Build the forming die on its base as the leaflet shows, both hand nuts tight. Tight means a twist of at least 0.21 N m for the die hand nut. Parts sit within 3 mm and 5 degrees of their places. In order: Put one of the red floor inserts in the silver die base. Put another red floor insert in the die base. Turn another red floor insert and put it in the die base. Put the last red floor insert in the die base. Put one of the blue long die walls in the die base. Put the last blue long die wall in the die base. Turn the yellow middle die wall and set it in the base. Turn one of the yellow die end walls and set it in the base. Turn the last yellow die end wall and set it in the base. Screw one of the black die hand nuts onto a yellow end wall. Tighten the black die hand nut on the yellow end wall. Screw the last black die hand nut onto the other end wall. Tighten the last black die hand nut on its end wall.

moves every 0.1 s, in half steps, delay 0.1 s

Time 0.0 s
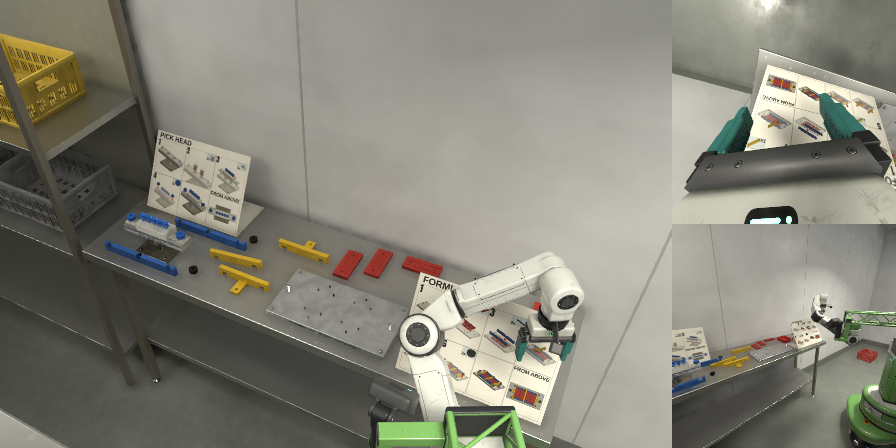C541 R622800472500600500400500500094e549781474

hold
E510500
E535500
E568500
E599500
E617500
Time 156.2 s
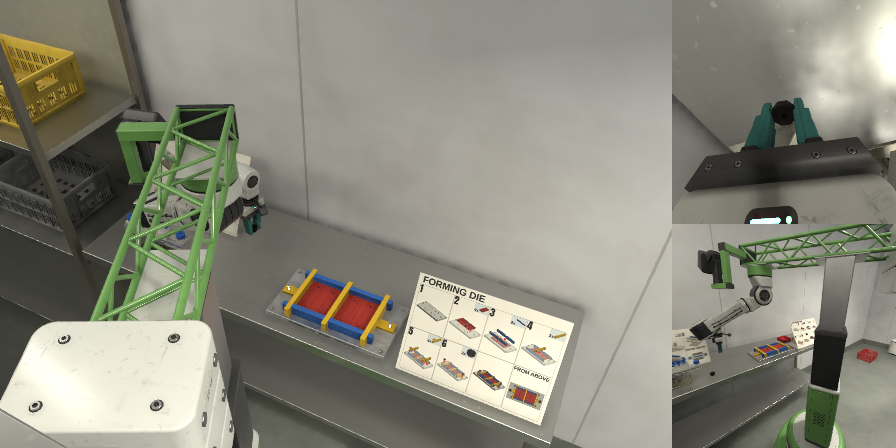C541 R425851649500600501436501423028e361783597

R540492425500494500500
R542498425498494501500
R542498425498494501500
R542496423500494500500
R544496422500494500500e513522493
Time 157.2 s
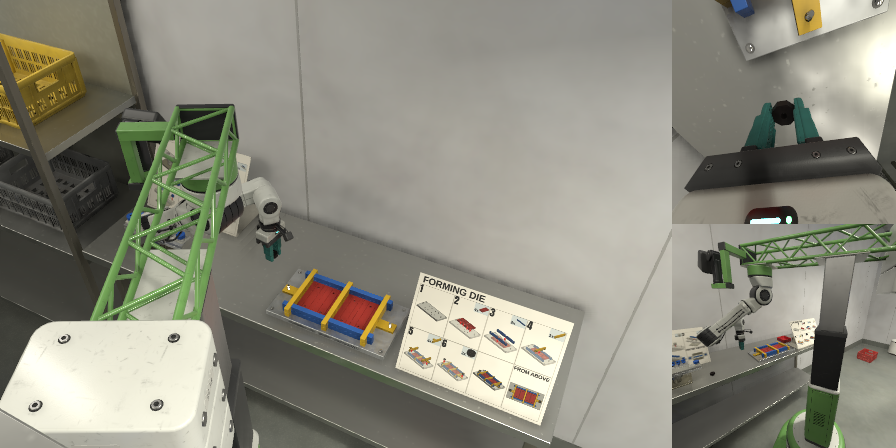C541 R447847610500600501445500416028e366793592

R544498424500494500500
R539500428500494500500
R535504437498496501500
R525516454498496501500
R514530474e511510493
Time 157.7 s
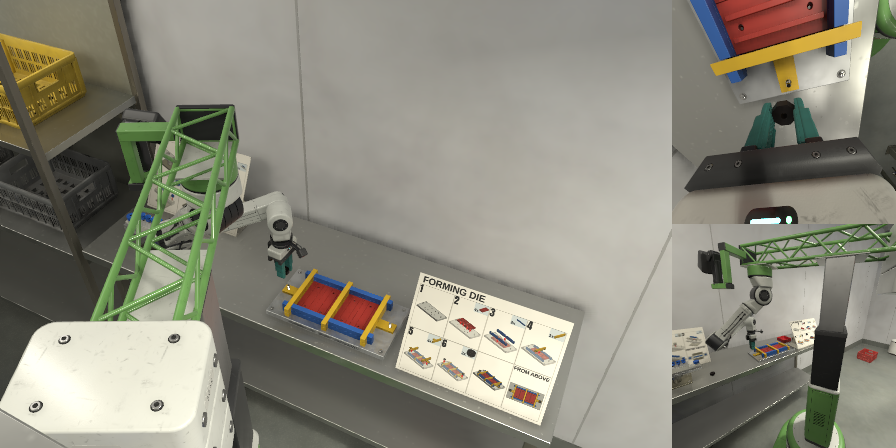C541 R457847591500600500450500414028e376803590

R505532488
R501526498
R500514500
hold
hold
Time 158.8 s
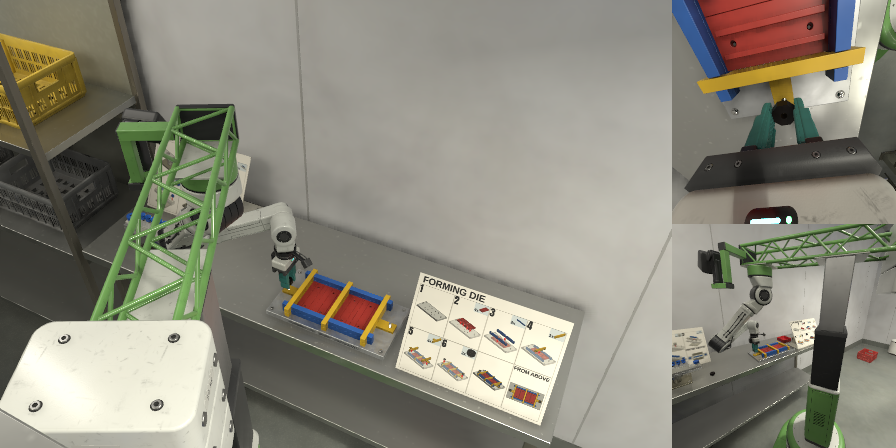C541 R459854588500600501455501411028e376805587

R501506502500476500500
R500508500500482500500
R500508500
R498508501
R498506501
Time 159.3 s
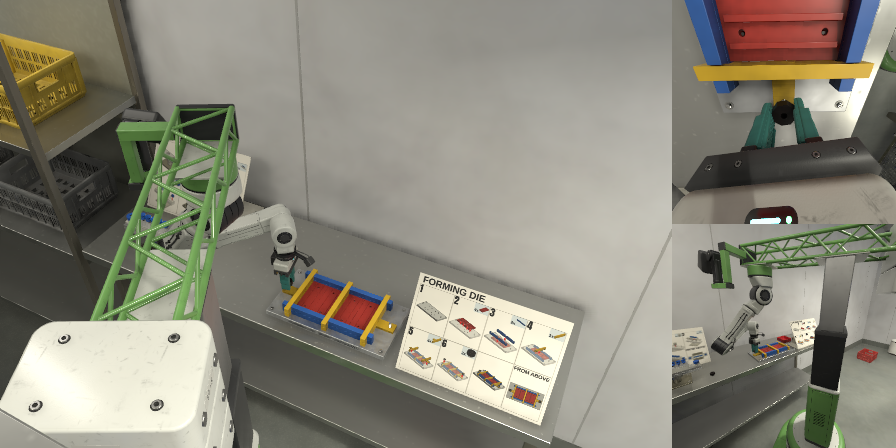C541 R459856588500600500470500405028e376808583

hold
R498502501
hold
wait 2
R498502501
R498504501
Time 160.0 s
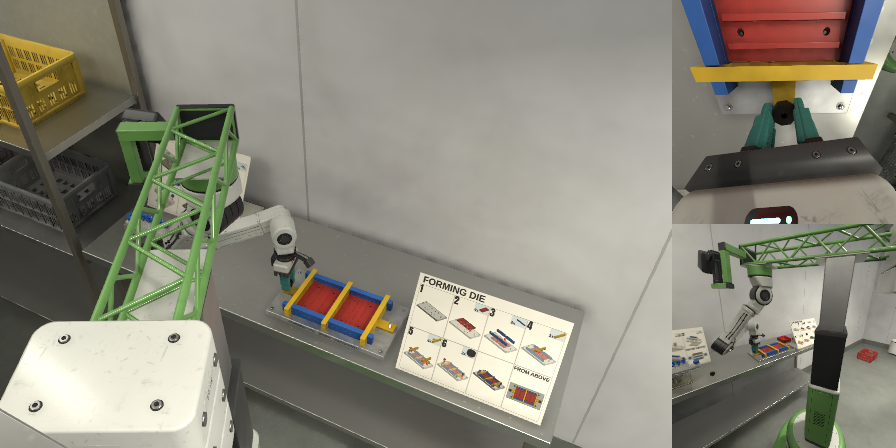C541 R459857588500600500470500405028e376808583

R498504501
R498504501
R498506501
hold
R499502502
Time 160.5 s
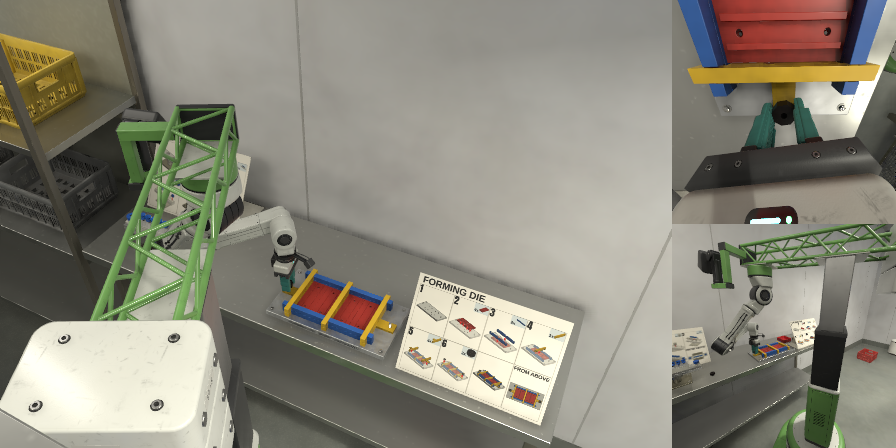C541 R459858588501600500470500405028e376808583

hold
hold
R499504502
R499506502
R497508503
R497510503
R497512503
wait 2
R499514502501518502500
R499514502501540502500
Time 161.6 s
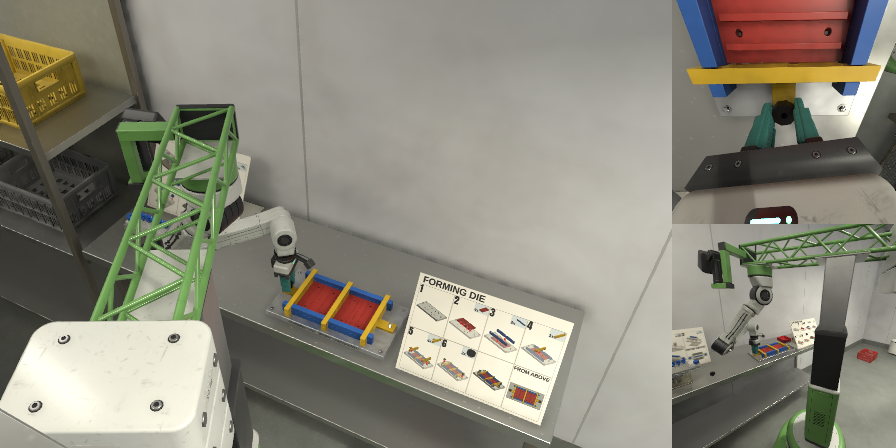C541 R459858588501600500469501405028e376808583

R499514502500564500500e494462555
R497514503500582500500e498450569
R497514503502592501500e503446574
R499514502502594501500e508444570
R499514502500594500500e514442569
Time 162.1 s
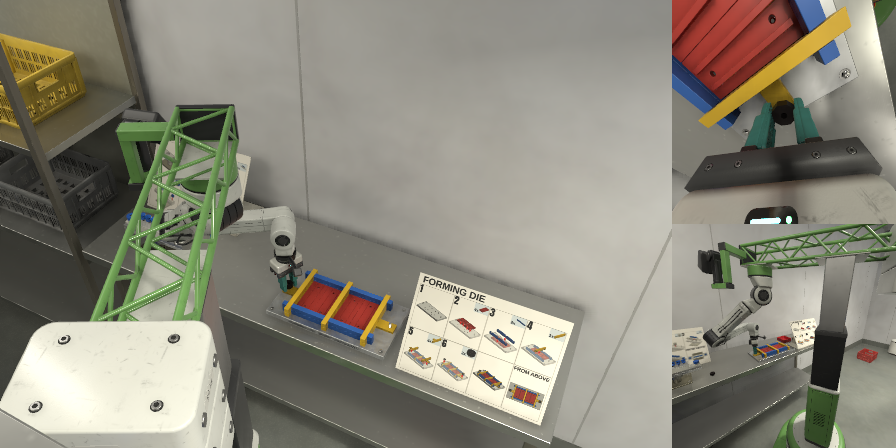C541 R459858588501600500417501444028e376798597

R499512502502592499500e519442565
R499512502502594501500e525444564
R498512501502594499500e530442558
R499512502502594499500e534440557
R499512502502594499500e539442554
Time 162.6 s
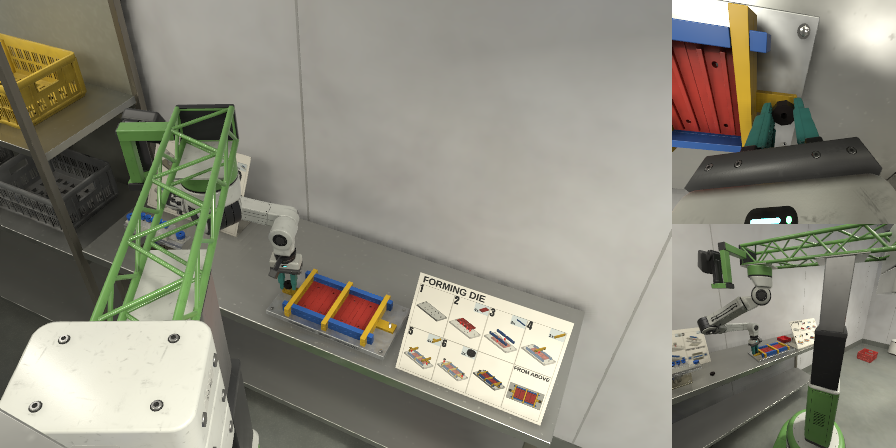C541 R459858588501600499403501524028e381783614

R499512502502594499500e544442550
R499512502502590499500
R499512502502574499500
R499512502502554499500
R499512502502532499500
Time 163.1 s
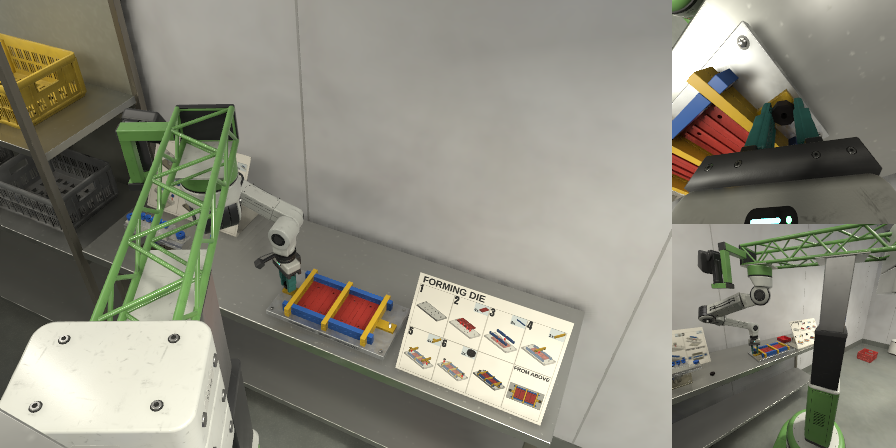C541 R459859588501600499446501584028e392768626

hold
hold
hold
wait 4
R499512502500520500500
R499512502500544500500
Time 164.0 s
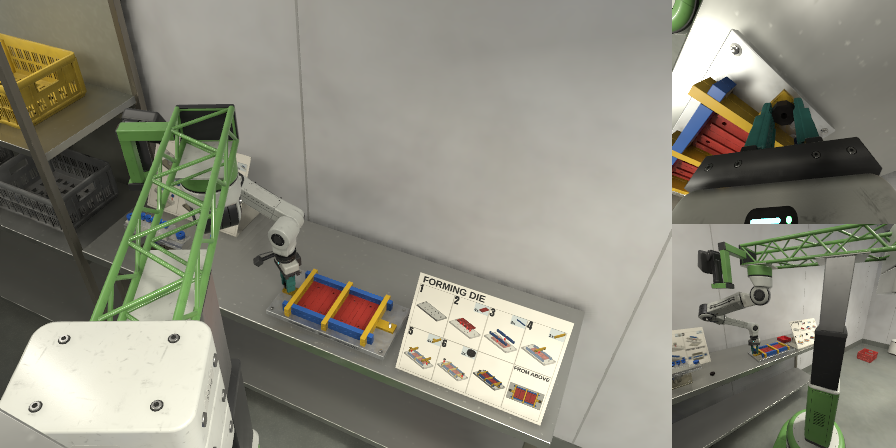C541 R459859588501600499455501589028e394765628

R499512502502568499500e548462525
R498512501502586499500e563452529
R498512501500598500500e571448527
R498512501500600500500e574450522
R499512502500600500500e553472511
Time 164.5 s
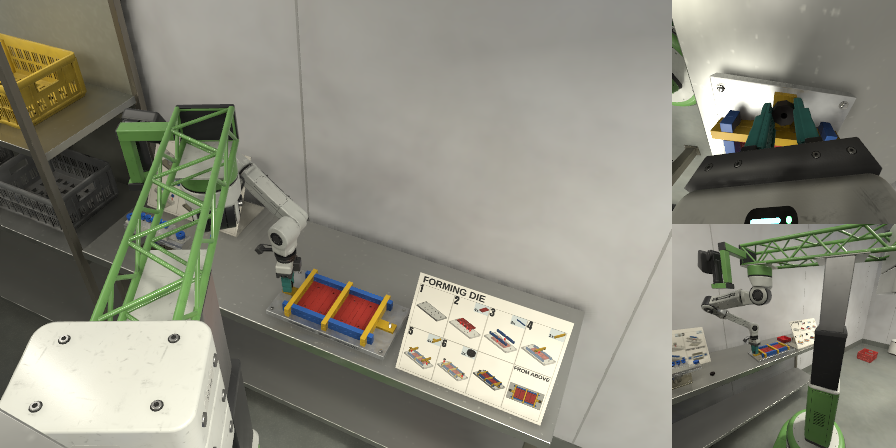C541 R459859588500600499523501597028e407754634

R499512502500600500500e520492505
R496512501502600499500e500508500
R496512501502598499500e504508499
R498512501500598500500e502508499
R498512501500600500500e500508500
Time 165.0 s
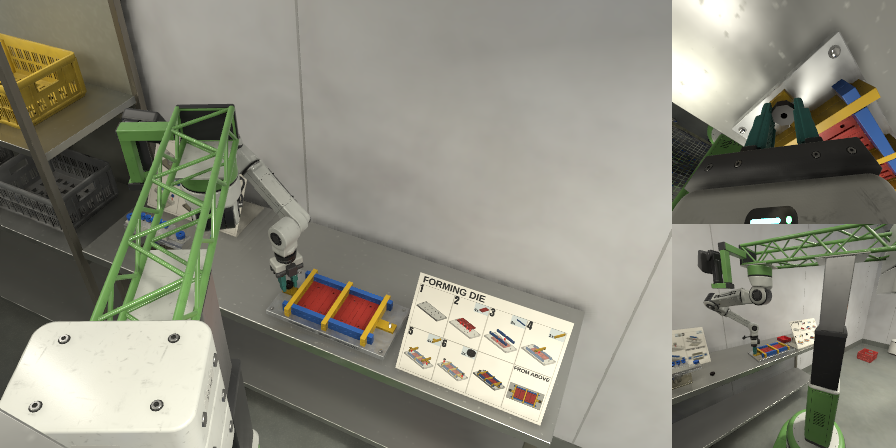C541 R459859588499600499590501544028e414749635

R498512501500600500500e507502502
R498510501500600500500e508504500
R498510501500600500500e499510498
R498510501500600500500e501510498
R499510502500600500500e506502500
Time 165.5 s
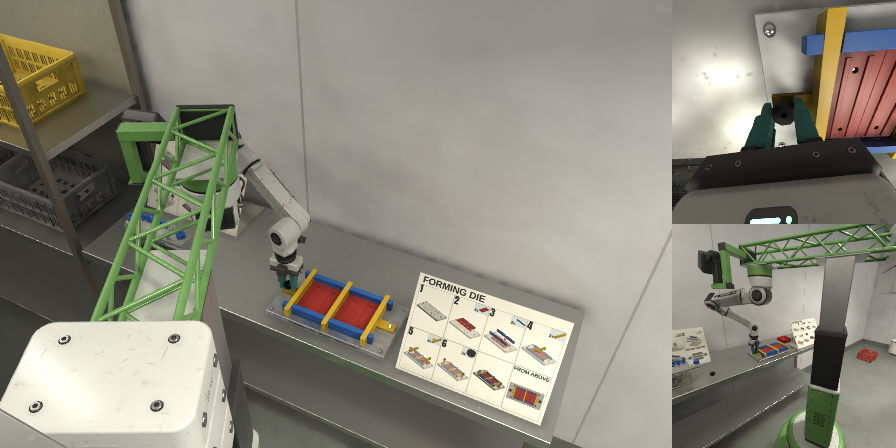C541 R459859588499600500590501457028e414749636

R499510502500600500500e506506498
R499510502500598500500e497512497
R499510502500598500500e502506499
R499510502500600500500e523492502
R499510502500598500500
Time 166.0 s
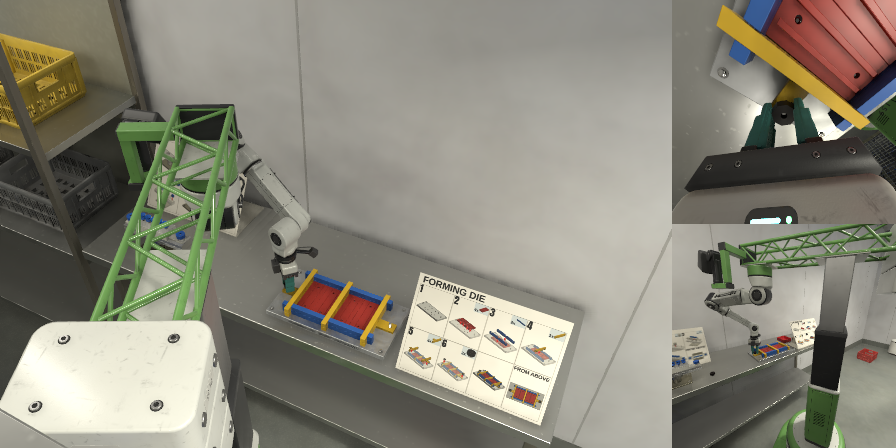C541 R459859588500600501523501403028e415748636

R499510502500580500500
R499510502500558500500
R499510502500532500500
hold
hold
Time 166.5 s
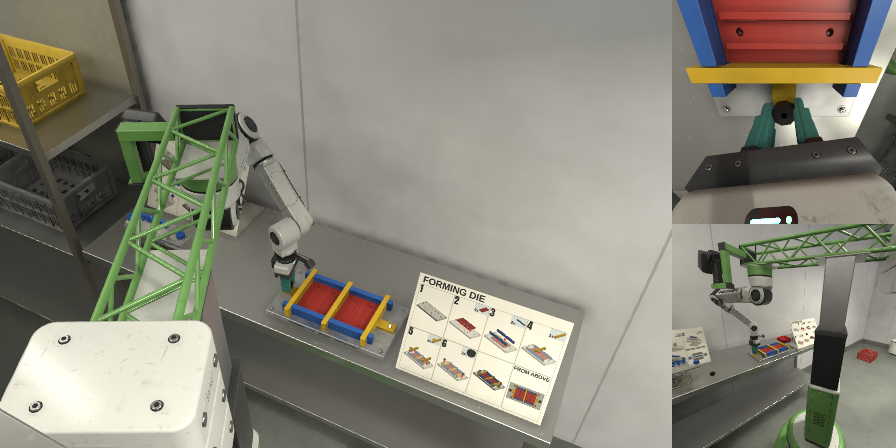C541 R459859588500600501471501404028e427741636

hold
hold
R499508502500502500514
R499506502500500500511
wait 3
R499498498
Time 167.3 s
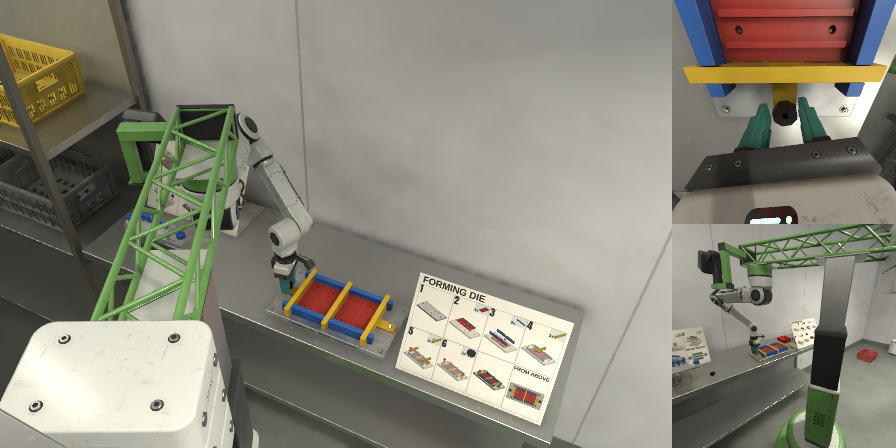C541 R459860588500600501471501404039e427741636

hold
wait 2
R500500500500480500500
R500500500500454500500
R500500500500424500500
R500500500500404500500
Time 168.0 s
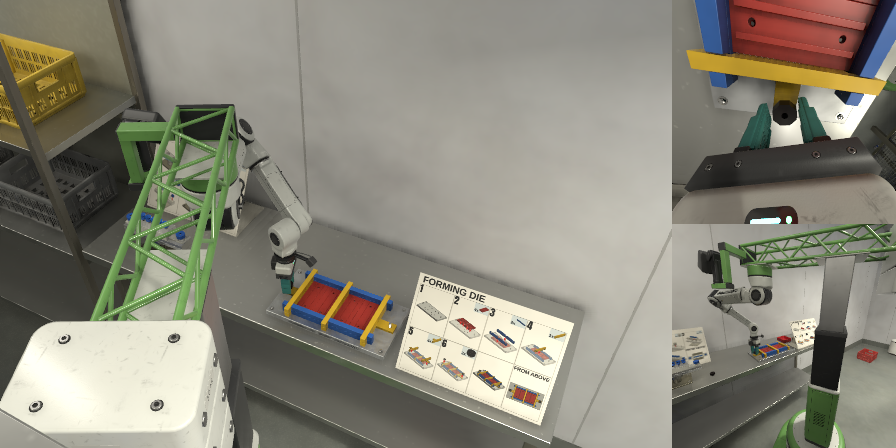C541 R459859588500600501493501400039e423743636

R499500498500396500500
R499500498500394500500e415568475
R500500500502392499500
R500500500502392499500
R500500500500394500500
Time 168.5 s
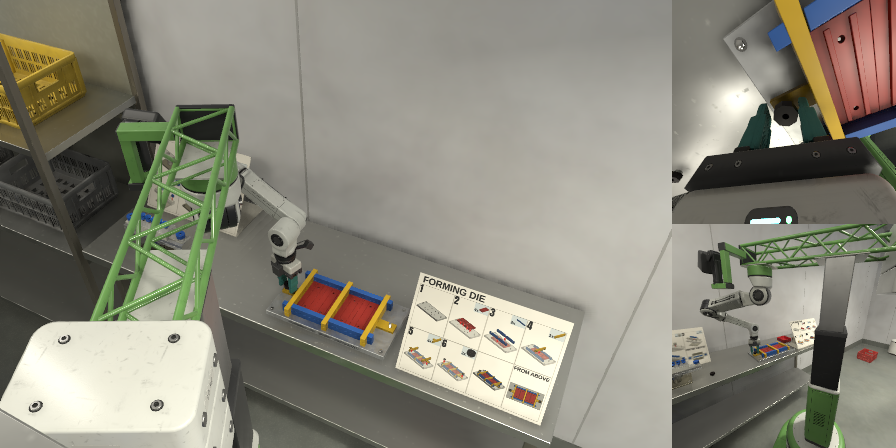C541 R459859588499600500578501437039e402759632

R500500500500394500500
R500500500500392500500
R501500498500392500500
R501500498500394500500
R500500500501394502500e459574432
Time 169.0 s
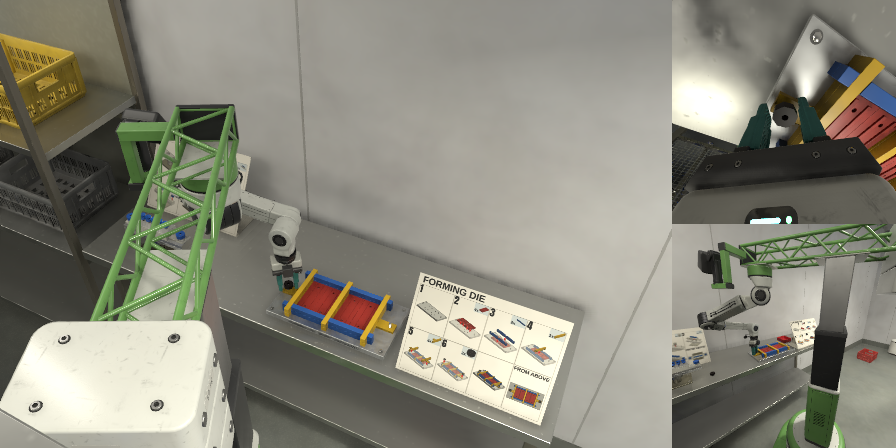C541 R458859588500600499595501530039e385776620

R500502500501394502500
R500502500502392499500
R500500500502392499500
R500500500501394502500
R499500498501394502500
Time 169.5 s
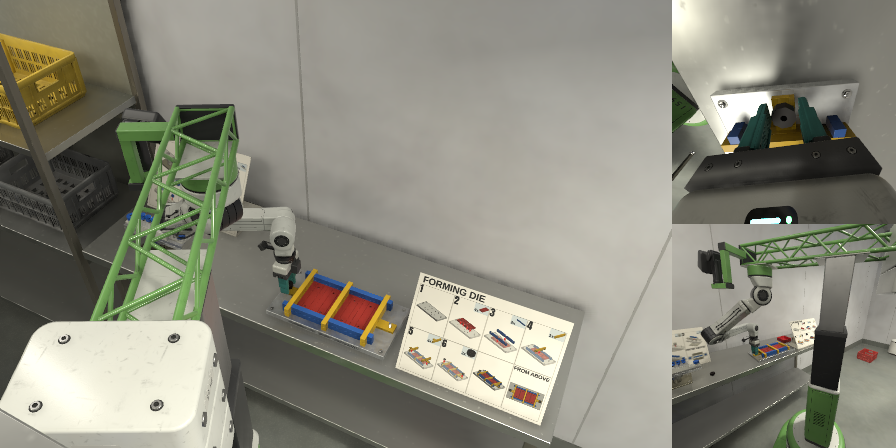C541 R458859588500600499528501596039e376795601

R500500500500394500500
R500498500500392500500e504560412
R502500499500392500500
R501500498500394500500
R500500500501394502500e514532444
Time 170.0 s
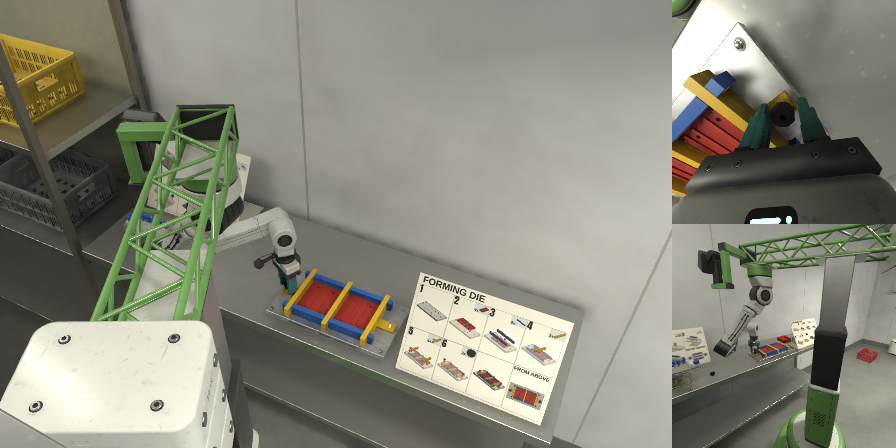C541 R459859588501600499436501577039e376810579

R500500500501394502500e510514475
R500500500500394500500e502504493
R500500500500392500500e499502496
R500498500500392500500e501502498
R500498500500392500500e501502498
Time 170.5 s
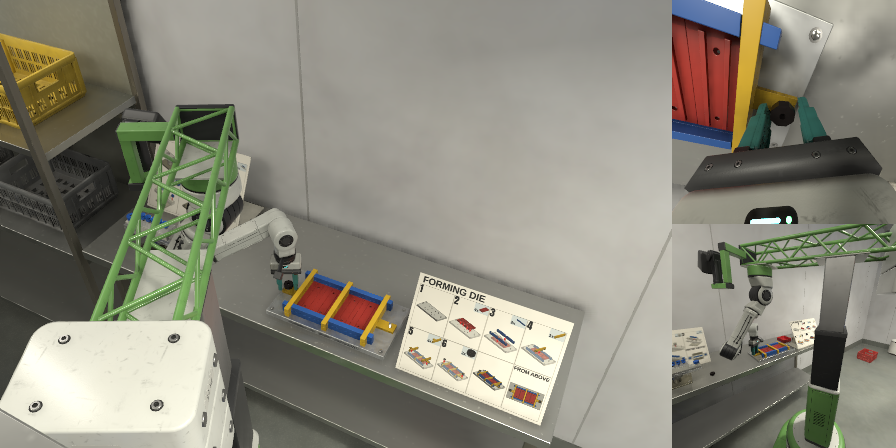C541 R459859588501600500401501490039e378815571

R500500500500392500500e501502498
R500500500500394500500e501502498
R500500500500396500500e501500498
R499500498500414500500e503506489
R499500498500438500500
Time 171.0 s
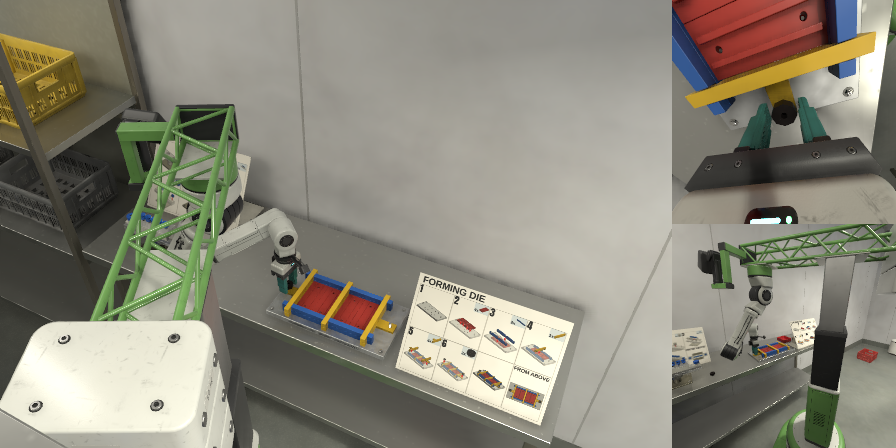C541 R459859588500600501451501413039e378815570

R502498499500466500500
hold
R500500500
hold
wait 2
R501500498500500500460
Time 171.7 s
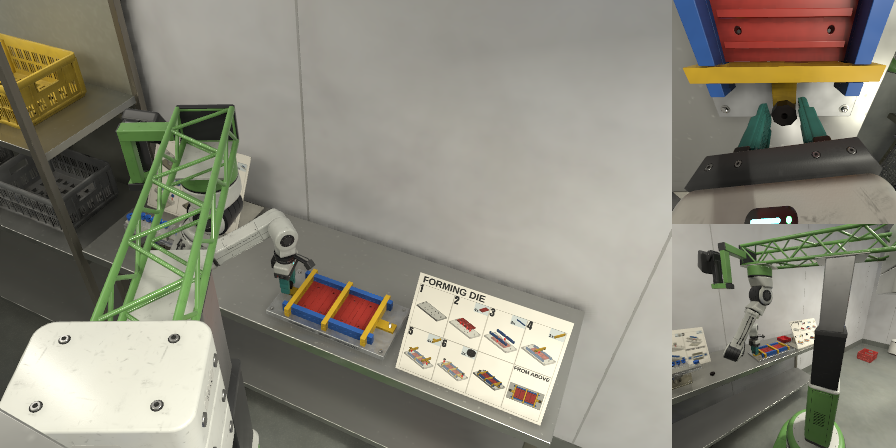C541 R459859588500600501470501404039e380817567

hold
hold
hold
hold
hold
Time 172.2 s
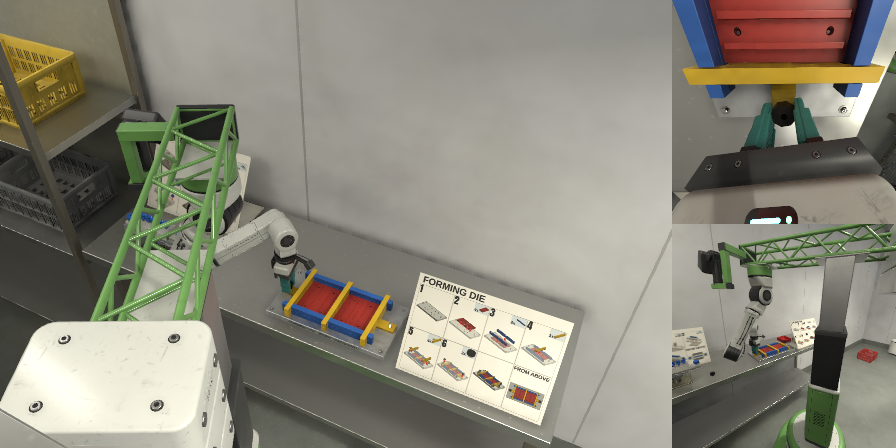C541 R459860588500600501470501404029e380817567

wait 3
R500498500500522500500
R500498500500548500500
R500500500500576500500
R500500500500594500500
R499498498500604500500
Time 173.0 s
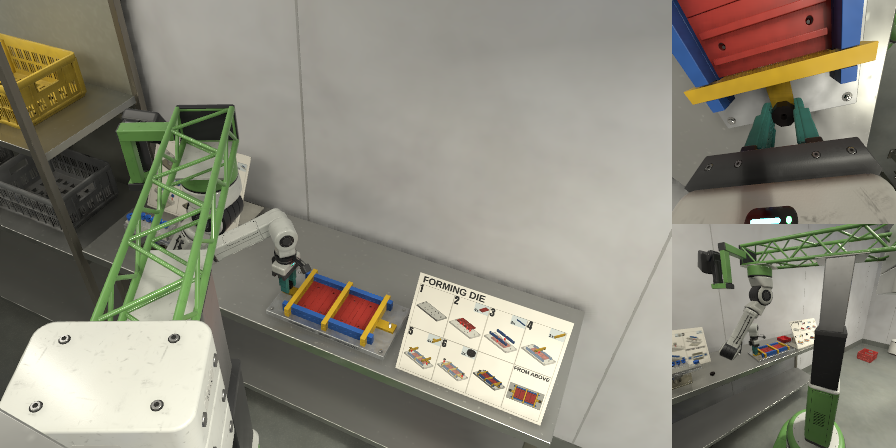C541 R459860588500600501442501418028e378814573

R499498498500608500500
R499498498500608500500
R499498498500608500500
R499498498500608500500
R499498498500608500500e516430583
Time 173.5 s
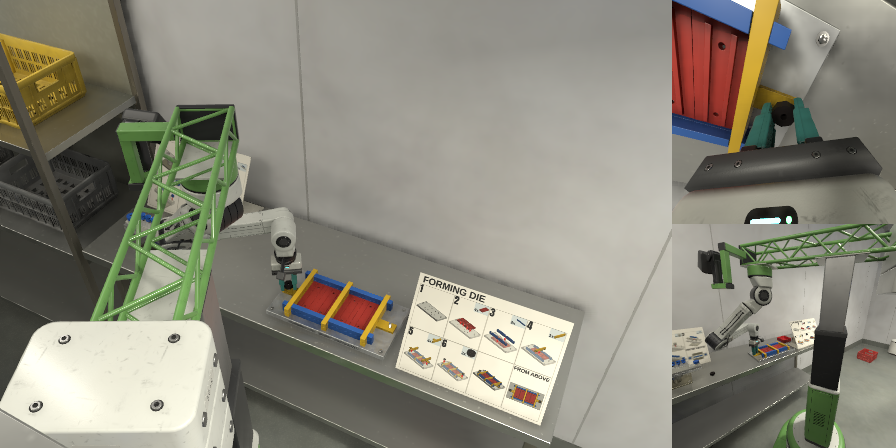C541 R459860588501600500400501502028e376800595

R499498498500606500500
R499498498500606500500
R499498498500608500500
R499498498500608500500e543426569
R498498499500608500500
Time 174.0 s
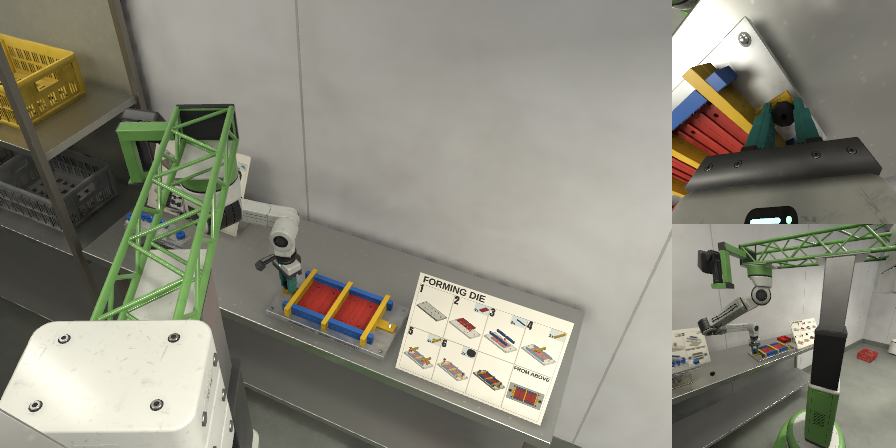C541 R459860588501600500446501584028e382782614

R498498499500608500500
R498498499500606500500
R498498499500606500500
R498498499500608500500e569430542
R498498501500608500500
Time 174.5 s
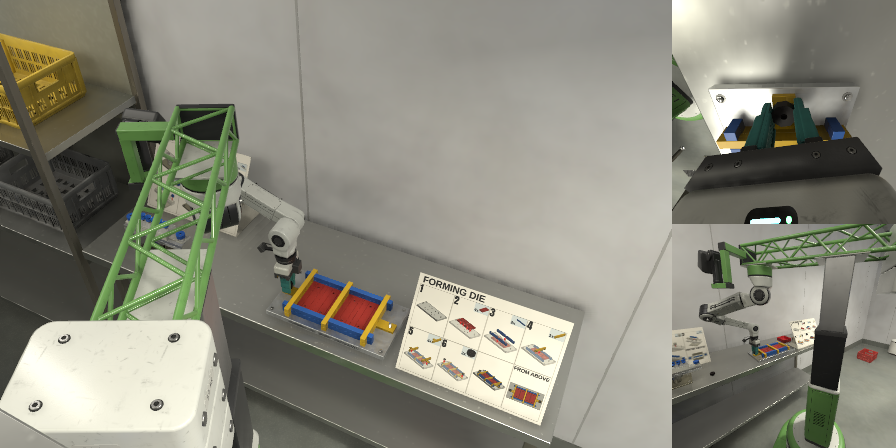C541 R459860588500600499540501592028e397764629

R498498501500608500500
R498498501500606500500
R498498501500606500500e551462511
R498498501500608500500e519486503
R498498501500608500500e500498500
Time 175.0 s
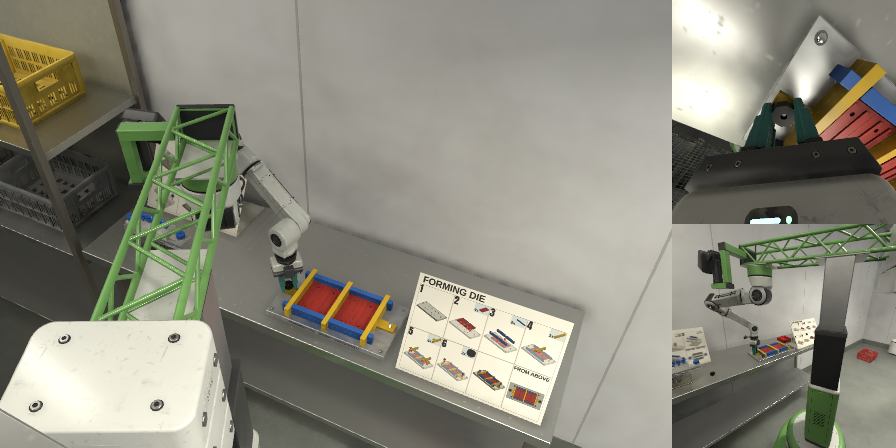C541 R459860588500600500598501518028e415749636

R498498501500608500500e500498500
R498498501500608500500e500498500
R498498501500608500500e500498500
R500498500500606500500e500500500
R500498500500606500500e501496502
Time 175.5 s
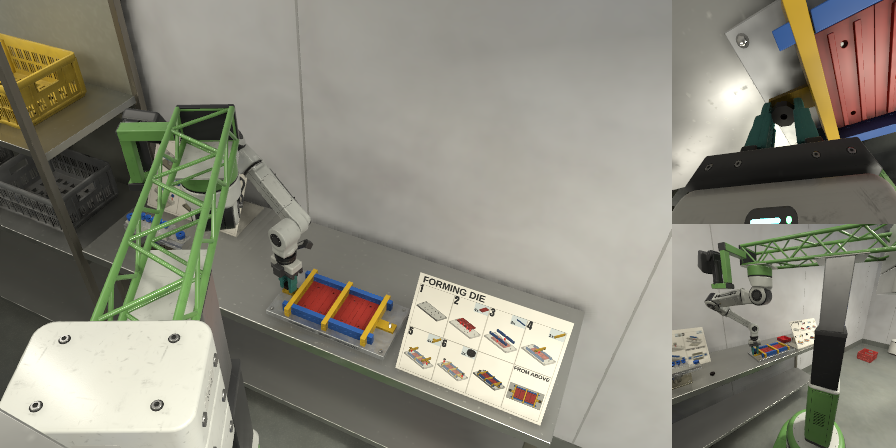C541 R459860588499600500569500428028e416749636

R500496500500608500500e508494500
R500496500500604500500
R500496500500586500500
R500496500500564500500
R500496500500534500500
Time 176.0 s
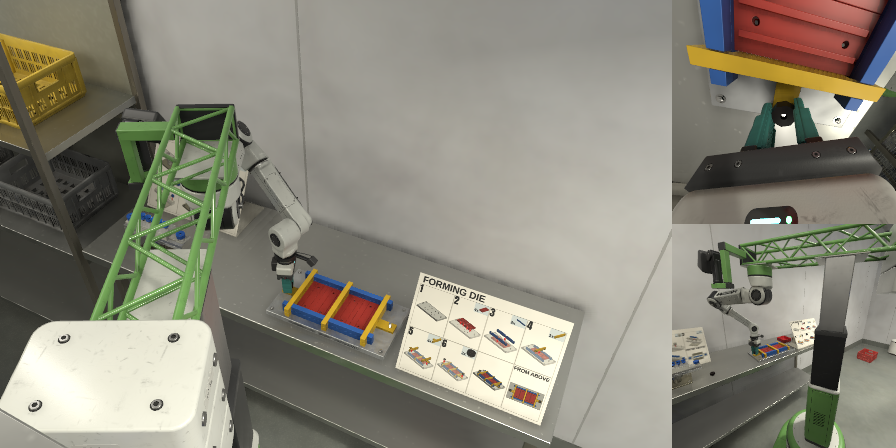C541 R459860588500600501485501401028e423744636

R500496500500512500500
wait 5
R502494499
hold
hold
R502494499500500500515
R500494500500500500511
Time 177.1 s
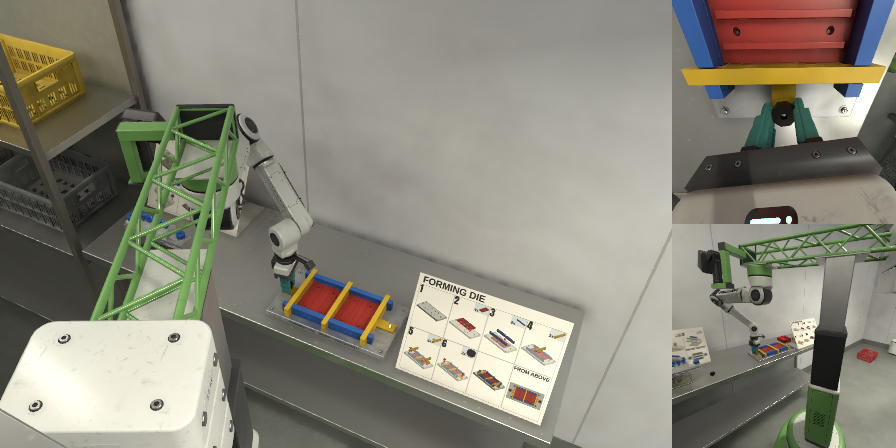C541 R459860588500600501470500405028e427742636

hold
hold
hold
hold
hold
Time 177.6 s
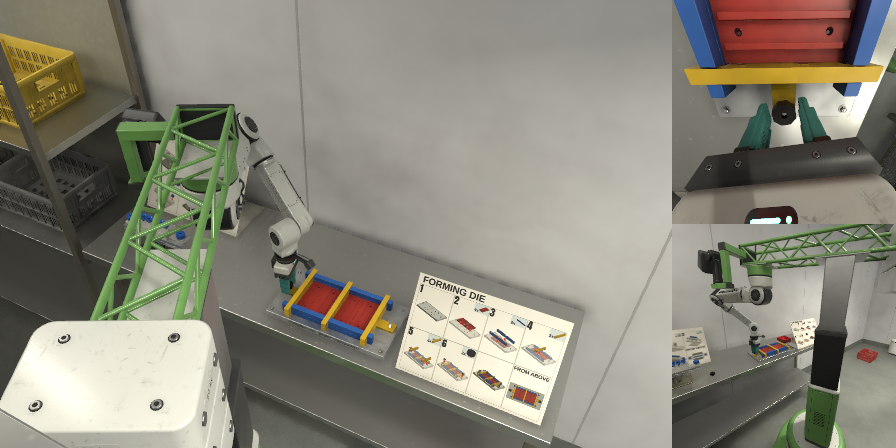C541 R459859588500600501470500405039e427741636

hold
hold
hold
R499502498
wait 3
R500500500500478500500
R500500500500452500500
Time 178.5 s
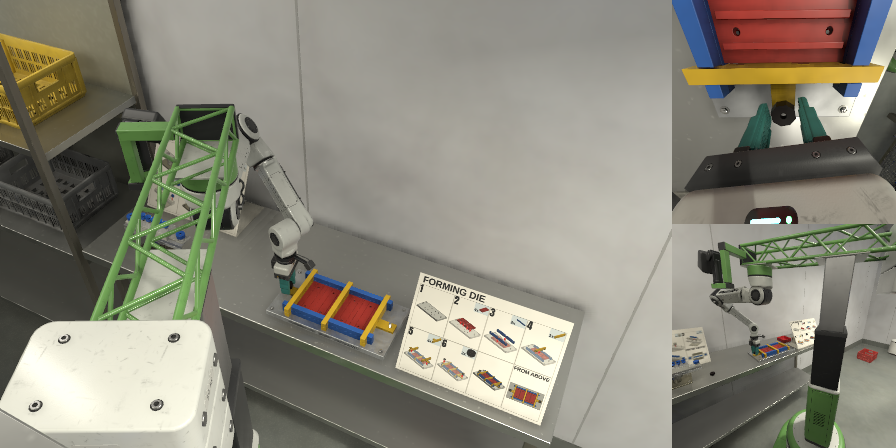C541 R459859588500600501470500405039e427742636

R500500500500424500500e428546494
R500498500502406499500
R500500500502396499500
R502500499500392500500
R500500500500392500500
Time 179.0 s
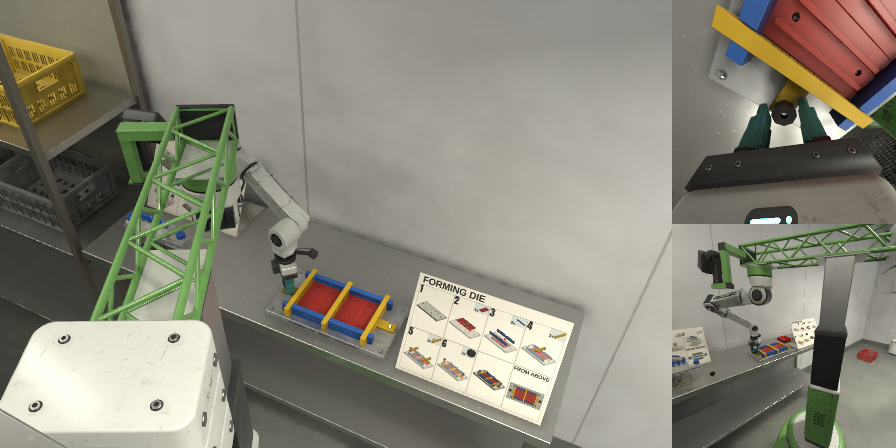C541 R459860588499600501547501412039e406756633

R500500500500394500500
R499500498502394499500
R500500500502392499500
R500498500500392500500e440572446
R500498500500394500500
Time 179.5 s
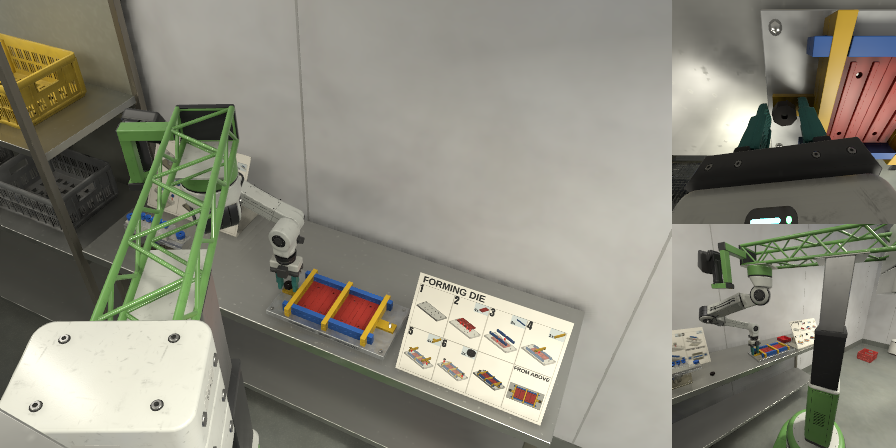C541 R459860588499600500598501481039e391770625

R499500498500394500500
R501500498502394499500
R502500499502392501500
R500500500500392500500
R500500500500394500500e477568419
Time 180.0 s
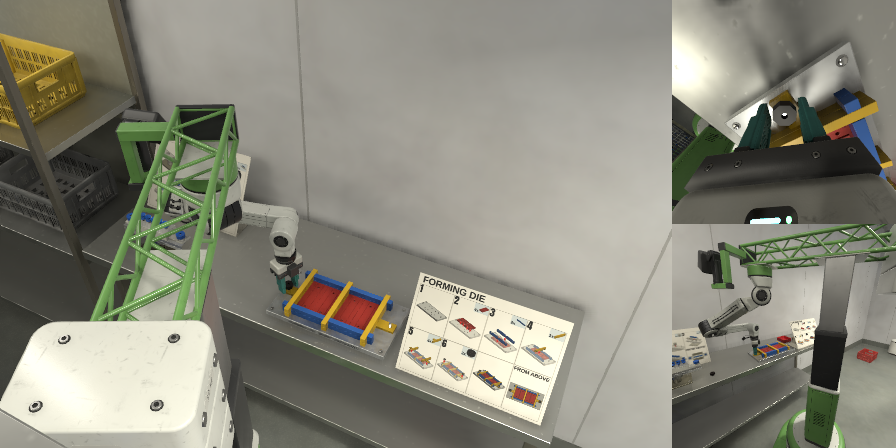C541 R459859588500600500570501571039e379788609

R500500500500394500500
R502500499500394500500
R500500500501392502500
R500500500501392502500
R500500500500394500500e512554412
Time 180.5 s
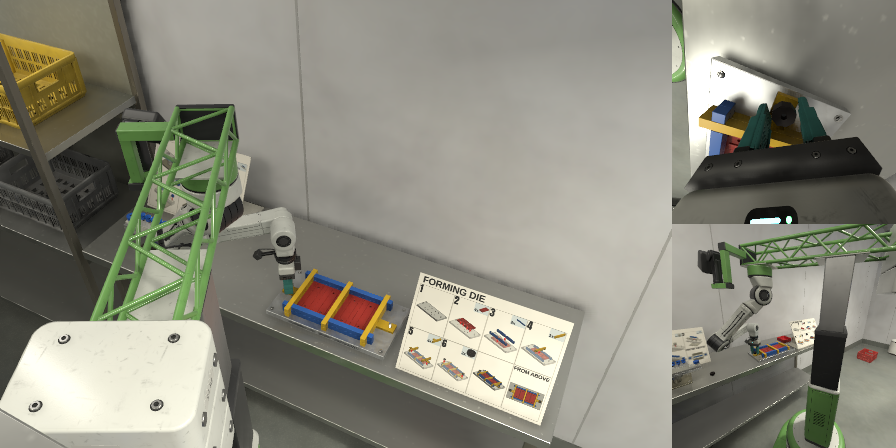C541 R459860588500600499480501598039e376805587

R500500500500394500500
R500500500500394500500e512528453
R500500500501394502500e505508488
R500498500501392502500e502500499
R502498499500392500500e501500498
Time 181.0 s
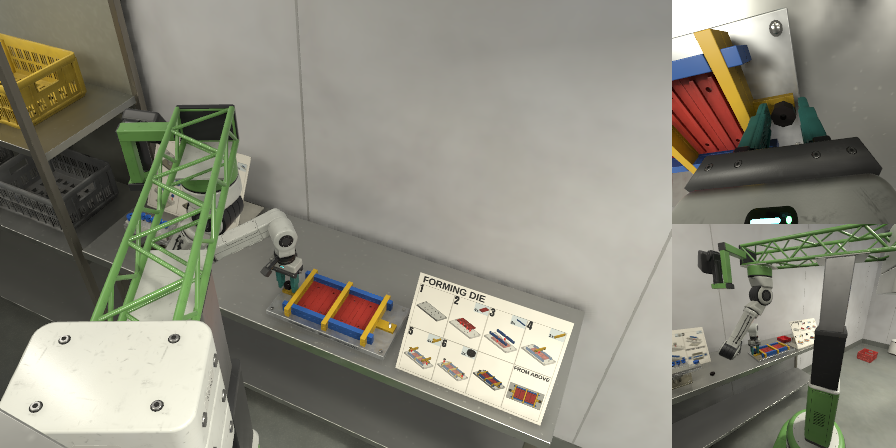C541 R459860588501600500408501538039e378814572

R500500500500392500500e499502496
R500500500500392500500e499502498
R499498498500394500500e501502498
R499498498500394500500e501502496
R500500500500396500500e502504491
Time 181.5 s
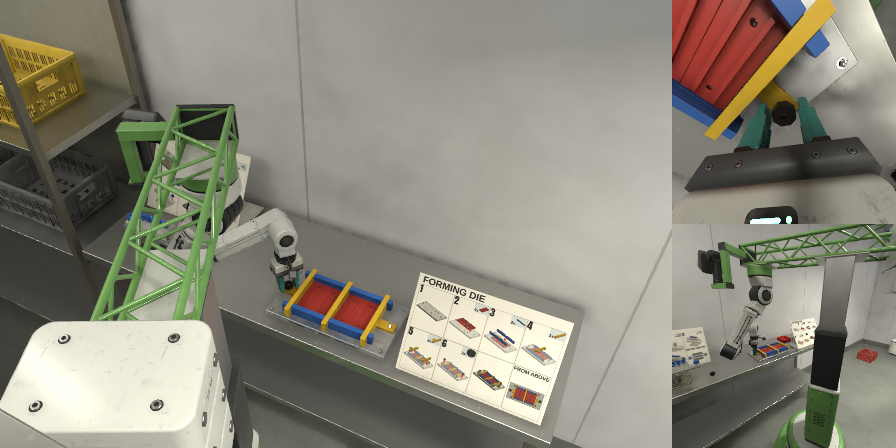C541 R459859588500600500417501444039e378815571

R500500500500414500500
R500500500500438500500
R502500499500466500500
R500500500500488500500
hold
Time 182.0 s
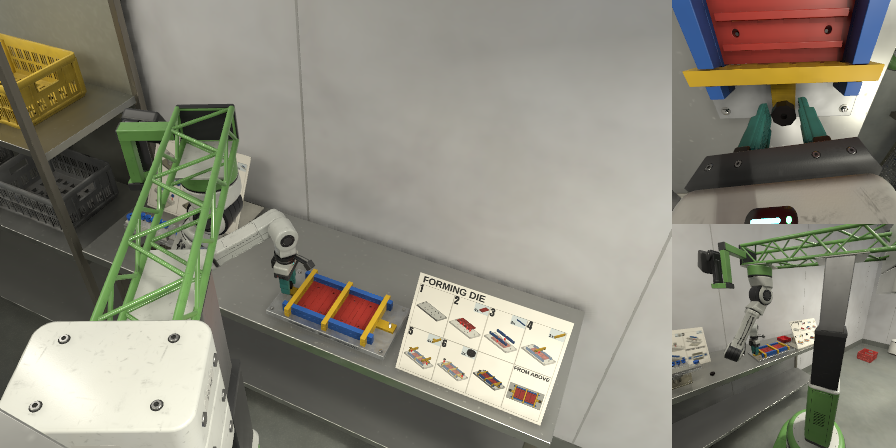C541 R459860588500600500470501405039e380817565

hold
hold
R500500500500500500460
hold
hold
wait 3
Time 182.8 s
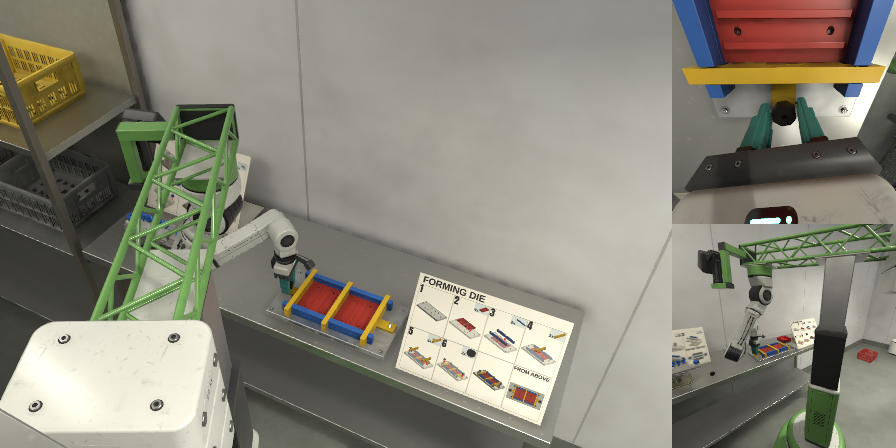C541 R459860588500600501471501404031e380817565

hold
hold
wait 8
R500498500500522500500
R500498500500548500500
R500498500500576500500
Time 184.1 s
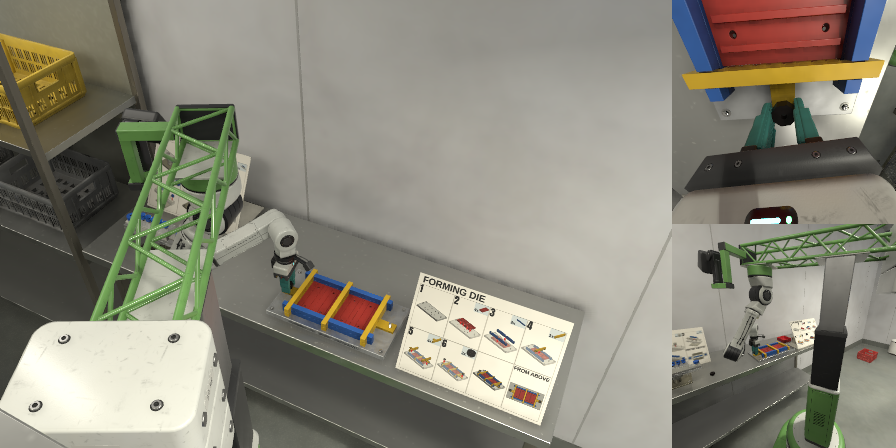C541 R459860588500600500461501408028e380817566

R499498498500596500500
R499498498500606500500
R499498498500606500500
R499498498500606500500e495440590
R499498498500608500500
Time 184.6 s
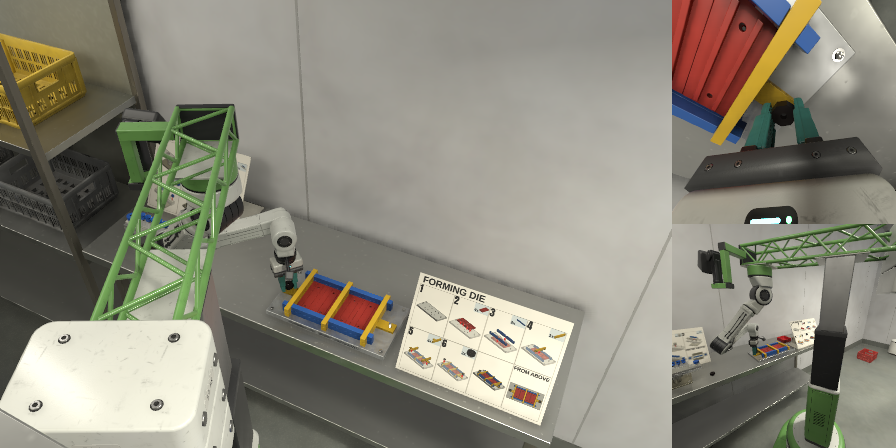C541 R459860588501600500404501472028e376807584

R499498498500608500500
R499498498500608500500
R499498498500608500500
R499498498500608500500
R499498498500608500500e534428574
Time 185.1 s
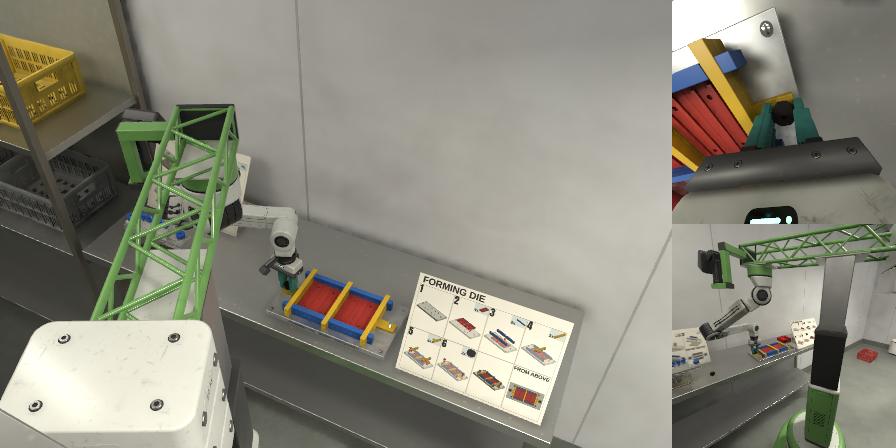C541 R459860588500600500424501565028e379790606

R499498498500606500500
R498498499500606500500
R498498499500608500500
R498498499500608500500e558428553
R498498499500608500500
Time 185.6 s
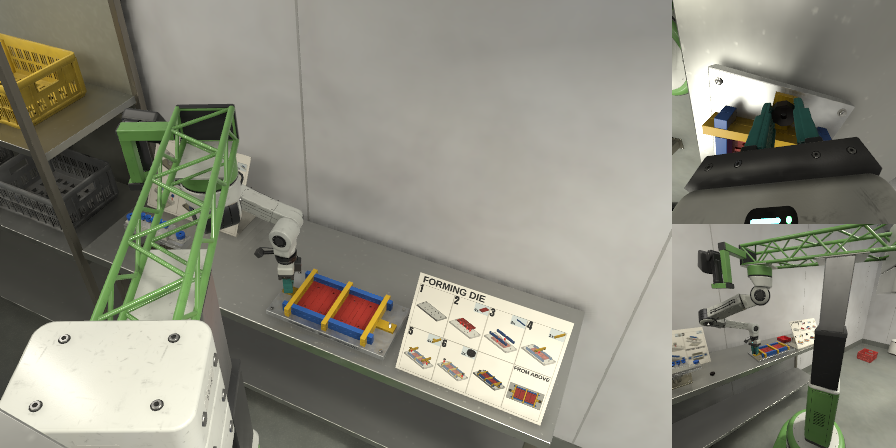C541 R459860588500600499521501598028e393768626

R498498499500608500500
R498498501500606500500
R498498501500606500500e577432531
R498498501500608500500
R498498501500608500500e557456514
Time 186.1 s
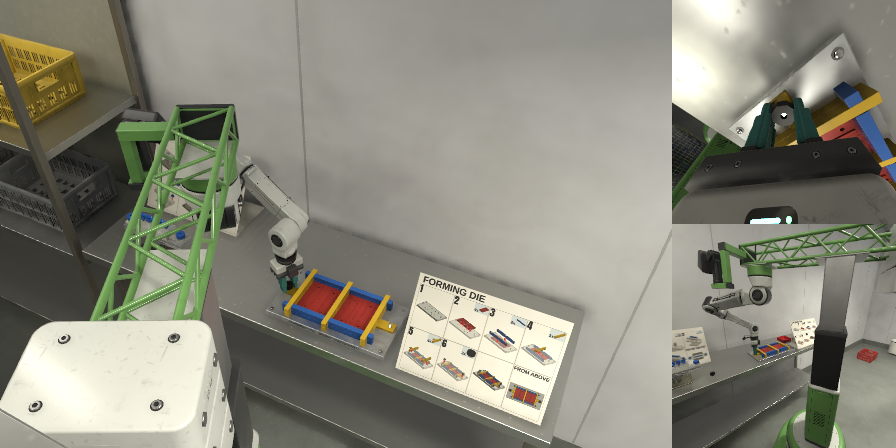C541 R459860588500600500589501546028e408755634

R498498501500608500500e524482504
R498498501500606500500e504494501
R500498500500606500500e502496501
R500496500500608500500e502498499
R501496502500608500500e501500498
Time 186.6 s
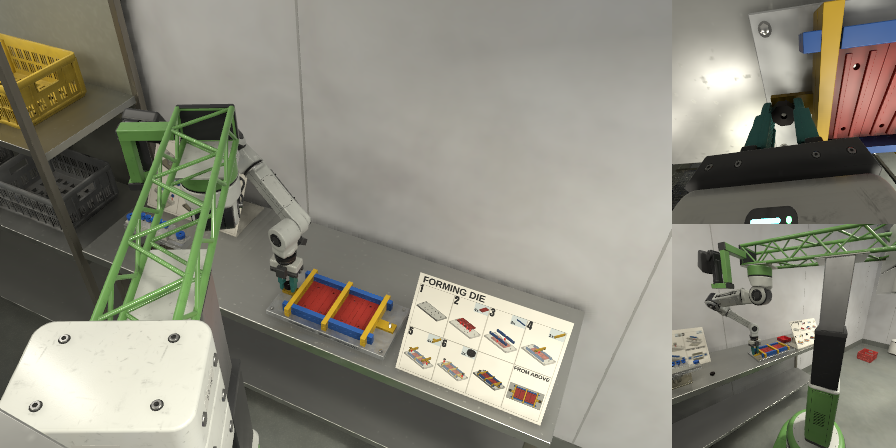C541 R459860588499600500588501452028e416749636

R501496502500608500500e501500498
R500496500500608500500e504498499
R500496500500608500500e504494501
R500496500500604500500e530480502
R502496499500586500500
